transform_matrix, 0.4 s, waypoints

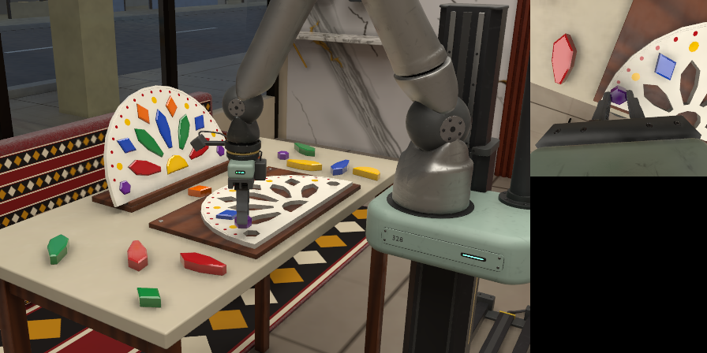R 227 -313 66, 0 0 -100, -87 -50 0, 28. Base. Camera 1150 330 527, -80 -51 -32, -54 84 1
matrix: 0.497 -0.868 0.004 0.227 -0.868 -0.497 -0.001 -0.313 0.003 -0.003 -1.000 0.066; gripper: 0.028
base: 0.000 0.000 0.000

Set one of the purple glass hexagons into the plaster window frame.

matrix: 0.499 -0.866 0.002 0.212 -0.866 -0.499 0.001 -0.303 0.000 -0.002 -1.000 0.053; gripper: 0.020
